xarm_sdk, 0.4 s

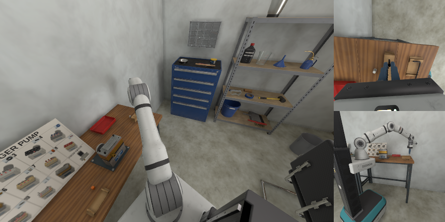R 667 -365 892, -1 1 -100, -87 -50 0, 8. Base. Head -51 40. Camera -23 84 1496, 48 -59 -64, -77 -63 0
arm.set_servo_cartesian([667.2, -365.3, 892.2, 179.8, 0.7, -60.1])
arm.set_gripper_position(59)
base.move(0.0, 0.0, 0.0)
head.move(-50.8, 40.1)

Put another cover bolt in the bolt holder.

arm.set_servo_cartesian([667.0, -364.6, 897.4, 179.9, 0.7, -60.1])
arm.set_gripper_position(174)
base.move(-0.1, 0.0, 0.0)
